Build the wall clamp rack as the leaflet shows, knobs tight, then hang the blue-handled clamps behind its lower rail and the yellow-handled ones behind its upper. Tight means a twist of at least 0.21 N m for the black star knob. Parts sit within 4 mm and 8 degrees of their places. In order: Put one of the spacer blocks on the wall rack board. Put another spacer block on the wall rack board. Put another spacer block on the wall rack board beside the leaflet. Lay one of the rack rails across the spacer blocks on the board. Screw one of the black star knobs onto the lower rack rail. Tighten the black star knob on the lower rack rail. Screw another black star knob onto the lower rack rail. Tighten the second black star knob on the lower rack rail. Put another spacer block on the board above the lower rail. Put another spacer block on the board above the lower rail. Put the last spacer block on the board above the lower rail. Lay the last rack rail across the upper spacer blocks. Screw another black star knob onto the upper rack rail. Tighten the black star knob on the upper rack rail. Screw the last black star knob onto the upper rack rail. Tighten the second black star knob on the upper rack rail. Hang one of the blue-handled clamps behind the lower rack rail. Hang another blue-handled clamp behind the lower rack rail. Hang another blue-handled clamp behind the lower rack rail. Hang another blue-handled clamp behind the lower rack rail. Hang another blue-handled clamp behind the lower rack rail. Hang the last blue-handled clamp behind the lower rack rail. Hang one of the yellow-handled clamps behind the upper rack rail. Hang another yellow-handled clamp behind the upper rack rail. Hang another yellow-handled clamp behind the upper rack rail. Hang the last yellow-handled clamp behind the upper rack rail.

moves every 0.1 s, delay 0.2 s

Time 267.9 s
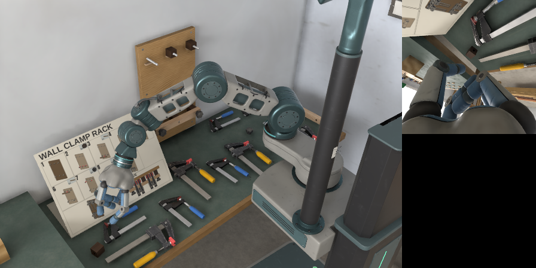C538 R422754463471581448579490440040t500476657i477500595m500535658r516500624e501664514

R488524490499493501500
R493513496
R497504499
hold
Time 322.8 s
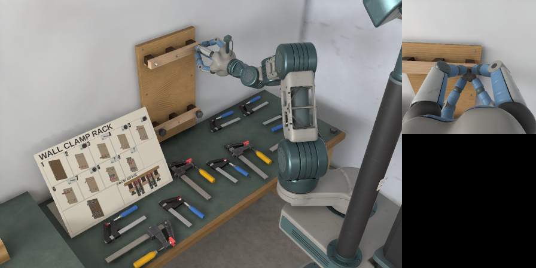C538 R501676601435500576541584536023t500480657i521500657m500522656r479500657e563634502

R502500503490500511500i483502492m501484492r518502491
R502500503496501504500i483502492m501484492r518502491
Rt500510495i484502492m501484492r518502491
Ri484502492m501484492r518502491
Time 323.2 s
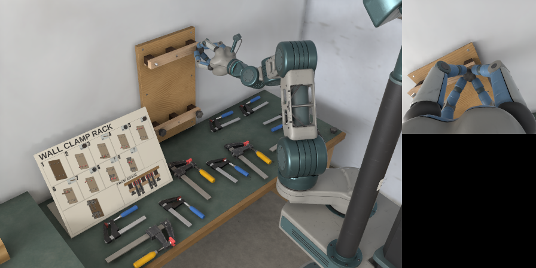C538 R501676602435500576524595520023t500480657i521500657m500522656r479500657e563634503

R502500502i484502492m501484492r518502491
Ri484502492m501484492r518502491
R501500501i484502492m501484492r518502491
R502500500i484502492m501484492r518502491
R502500499i484502492m501484492r518502491
Ri483502492m501484492r518502491
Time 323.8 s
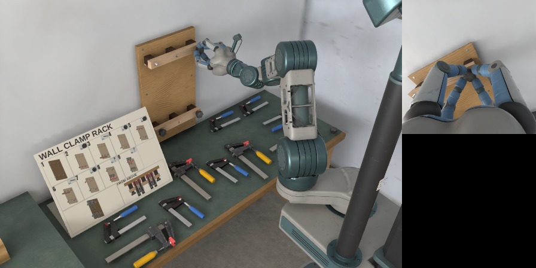C538 R501676601435500576524595520023t500480657i521500657m500522656r479500657e563633503

Ri483502492m501484492r518502491
Ri483502492m501484492r518502491
Ri483502492r518502491
Ri483502491r518502491
Ri483502491r518502491
Rt500507497i487501494m500488495r514501494
Rt500502499i496500498m500496498r505500498
R501500500501500499500t500499500i501500500m500501500r499500500
R501500500507500492500t500497500i503500500m500503500r497500500
R501500500515500483500t500495500i505500500m500505500r495500500
R500500500524500472500
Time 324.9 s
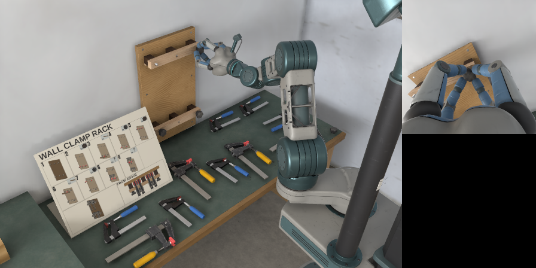C538 R501676601435500576526594522026t500479657i523500657m500524657r477500658e563633502

R499500500531500464500i503500500m500501500
R499499500534499461500t500498500r498500500e500505496
R500499500535499460500t500498500i501500500m500500501
R500500499535500460500
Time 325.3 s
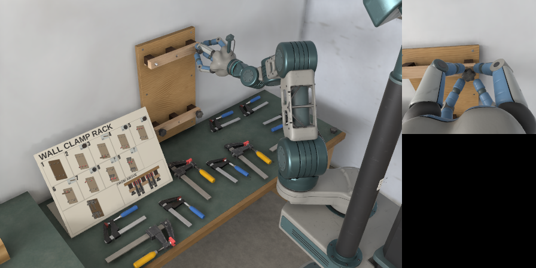C538 R501676602435500576561560552034t500474657i527500657m500527657r473500657e563634502

R500500500535500460500
R500500500535500460500m500501500
R501500500535500460500
R500500500535500460500
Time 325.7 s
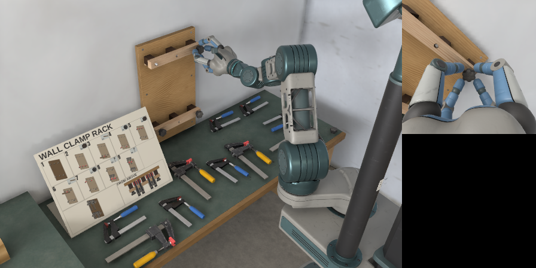C538 R501676602435500576575486564037t500472657i528500657m500528658r472500658e563636500

R500500501535500460500
R500500500535500460500
R501499500535500460500
R500500499534500460500
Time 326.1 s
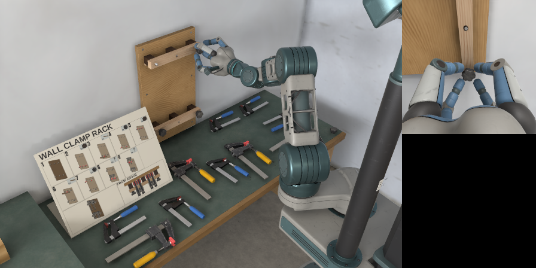C538 R501676602435500576539414533037t500472657i528500657m500528657r472500658e563637499

R500500500535500460500
R499500500535500460500e501510492
R500500500535500460500
R500500498535500460500
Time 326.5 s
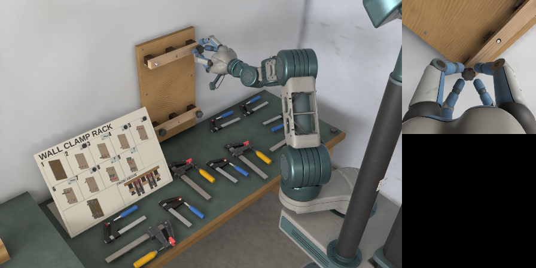C538 R501677602435500576488401490037t500472657i528500657m500528657r472500658e563639497

R501500501535501461500
R500500501535501461500
R500500499535500460500
R500500500535500460500
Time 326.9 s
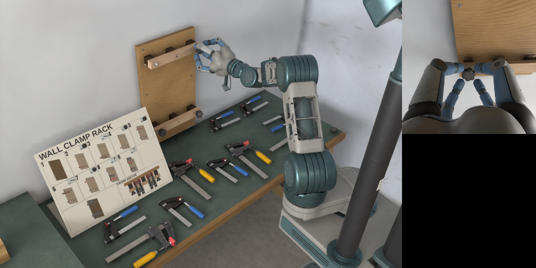C538 R501676602435500576439441447037t500472657i528500657m500528657r472500658e563642496

R500500500535500460500e502507494
R500500500535501460500e502509494
R500500499534500461500
R501500500527500468500
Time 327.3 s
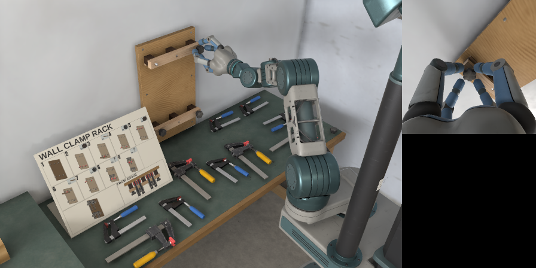C538 R501677601435500576425516436037t500472657i528500657m500528657r472500658e564645494

R501501501519500477500
R500500500511500488500
R500500500
hold
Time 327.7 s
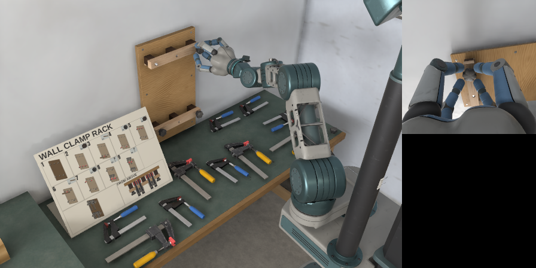C538 R501676601435501576443566451037t500472657i528500657m500528657r472500658e565646493

hold
Rt500504501i496500501m500495500r505500500
hold
Rt500504500i496500500m500495500r505500500
Rt500506500i494500500m500495500r505500500
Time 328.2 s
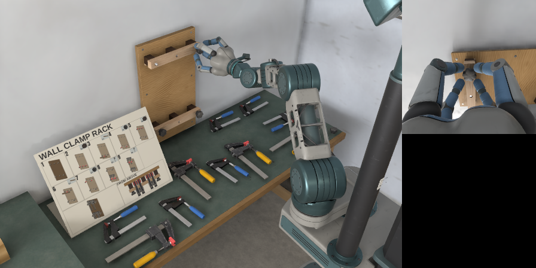C538 R501676601435500576444567452031t500475658i525500658m500525658r475500658e564646493

Rt500506500i499500500m500499500r505500500
Rt500502499i496500498m500496498r504500498
Rt500506496i488500494m500488494r511500494
Rt500510494i482500491m500482491r516500491
Rt500508496i486500494m500486494r513500494
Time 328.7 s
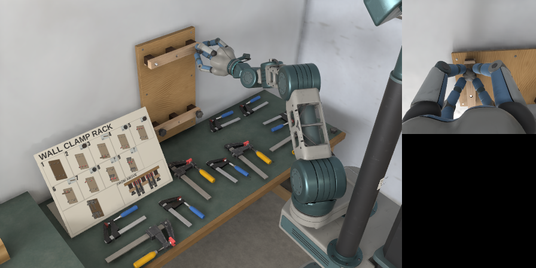C538 R501676602435500576444567452027t500478658i524500658m500524657r478500658e564646493

R500500500r512500495
R499500501
hold
Rt500508496i486500493r513500494
Rt500509496i484500493m500484493r514500493
R499500501499500501500t500510495i482500491m500483492r516500492
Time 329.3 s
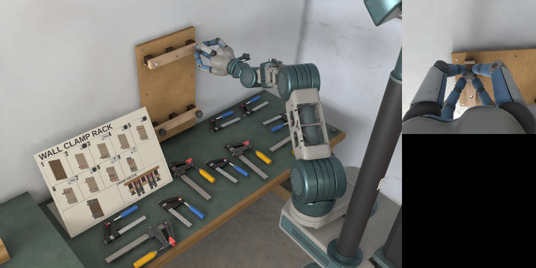C538 R501676602435500576444567452025t500478657i523500657m500523657r479500657e564646493

R499500501494500508500t500511495i481500491m500482491r517500491
R500500500487500516500
R499500500478500526500
R499500501471500533500
R499500500468500536500
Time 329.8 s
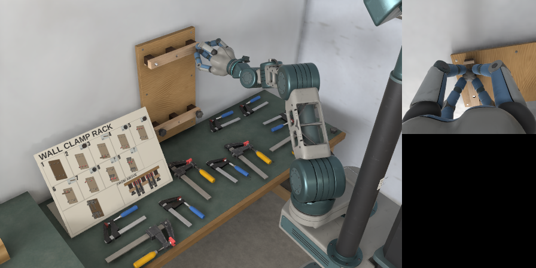C538 R501676602435500576434550444025t500479657i523500657m500522657r479500657e564645494

R499500500467500537500
R499500500467500538500
R499500500467500537500
R499499500468499537500
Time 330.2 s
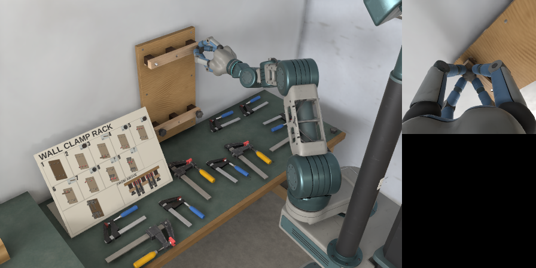C538 R501677602435500576425480437025t500479657i523500657m500522657r479500657e563642495

R499499500468500537500
R499499500468500537500
R499499500468500537500
R499499500468500538500
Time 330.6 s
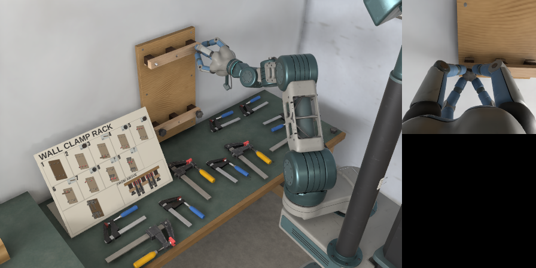C538 R501677602436500576454420462025t500479657i523500657m500522657r479500657e563639497

R499499500468500538500
R499499500468499537500
R499498500468499537500
R499498500467500537500
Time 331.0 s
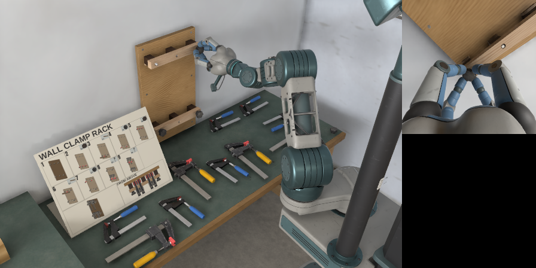C538 R501677602435500576507400506025t500479657i522500657m500522657r479500657e562637499

R499498500468500538500
R499498500468500538500
R500498501468500537500
R500498501468500537500
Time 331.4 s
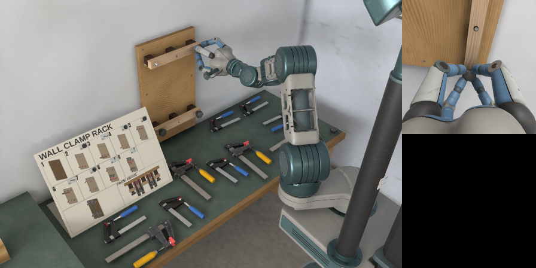C538 R501677602435500576560439552024t500479657i522500657m500522657r479500657e562635501

R500499500468500538500
R500499500468500538500
R500499501468500537500
R500499501468500537500
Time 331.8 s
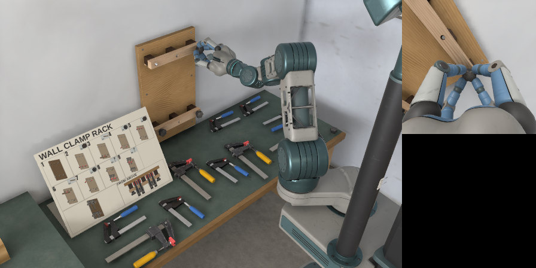C538 R500677602435500576576499565024t500479657i522500657m500522657r479500657e562634503

R500499500468500537500
R500499500468500537500
R500499501469500536500
R500499501474500530500
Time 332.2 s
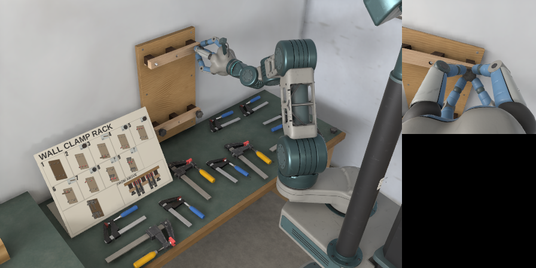C538 R500677602435500576557566549024t500479657i522500657m500522657r479500657e563633504

R500499500481500522500
R500499500490500512500
hold
hold
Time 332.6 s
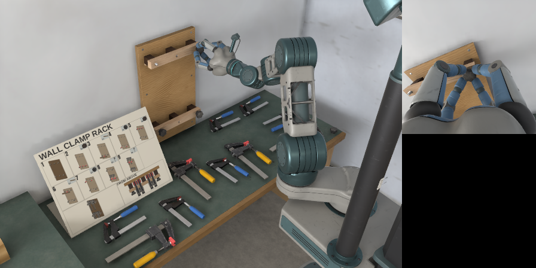C538 R500676602435500576525595521024t500479657i522500657m500522657r479500657e563632505

Rt500508497i487501494m500487495r513501494
R500499500501500498500t500503499i495500498m500496498r504500498
R500499500507500492500t500499500i501500500m500501500r499500500
R499499500515500483500t500497500i503500500m500503500r497500500
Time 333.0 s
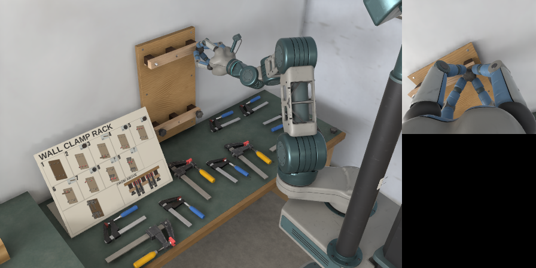C538 R501676602435500576524595521025t500479657i523500657m500523657r478500657e563632505

R500499501524500472500t500496500i504500500m500503500r496500500
R500500501531500464500e499504496
R500501500535500461500t500498500m500501499
R500501499535500460500t500499500m500500499r499500500
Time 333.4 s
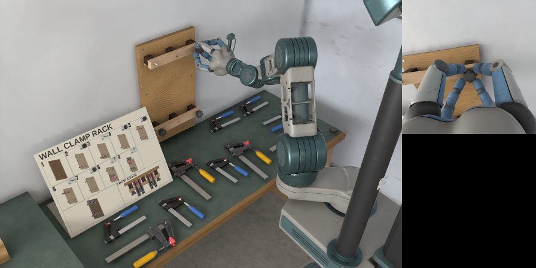C538 R500676602435500576561560552033t500475657i527500657m500527657r474500657e563632504

R500500500535500460500t500498500i501500500m500501500r499500500
R500500500535500460500r498500500
R500500500535500460500
R500500500535500460500
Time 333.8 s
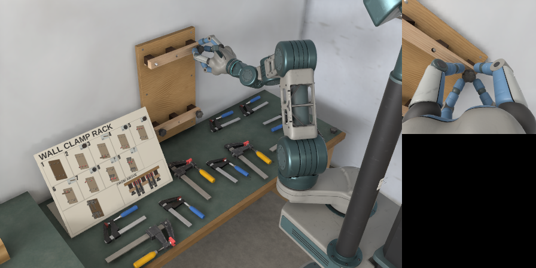C538 R500676602435500576576495565035t500473657i528500657m500527657r473500657e562634503

R501500500534500460500t500499500
R501500500534500460500e500504494
R500500500535500460500
R500500500535500460500
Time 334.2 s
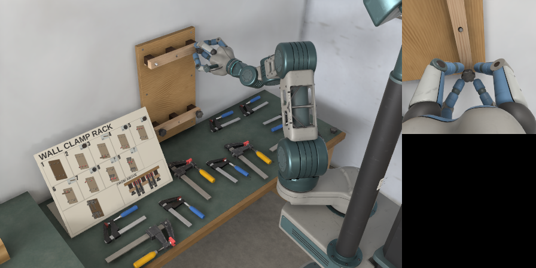C538 R500676602435500576551426544037t500472657i528500657m500528657r472500657e562635501

R500500500535500460500
R500500500535500460500
R500500500535500460500
R500500500535500460500
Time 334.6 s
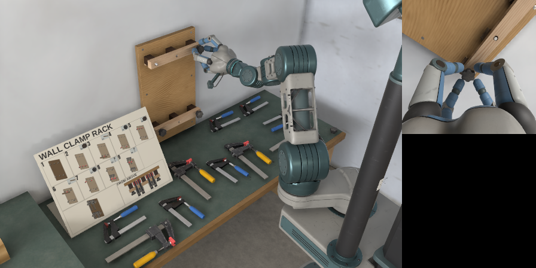C538 R500676602435500576496400496037t500472657i528500657m500528657r472500657e562636500

R500499500535500460500
R500500500535501460500
R500500500535501460500
R500500500535500460500
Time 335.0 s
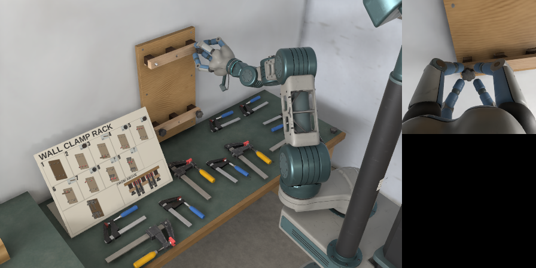C538 R500676602435500576438441447037t500472657i528500657m500528657r472500657e562637499

R501500500534500460500e502509493
R500500500534500460500e501509493
R500499498535500460500
R501501501534500462500
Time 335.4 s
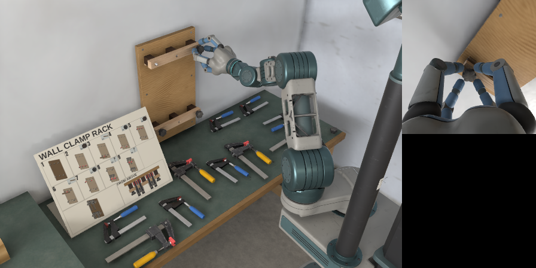C538 R500676602435500576425516436037t500472657i528500657m500528657r472500657e563640497

R501500500528500469500
R500499499520500477500
R500500500511501488500
R499500500504500496500
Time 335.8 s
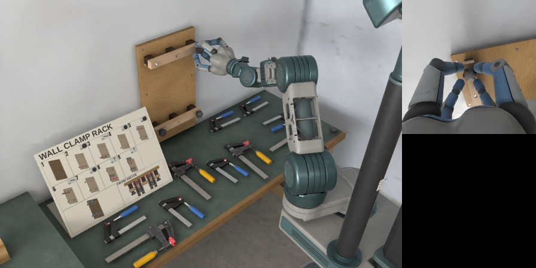C538 R500676602435500576441564450037t500472657i528500657m500528657r472500657e563641496

hold
hold
Rt500504500i495500500m500496500r504500500
hold
Ri495500500
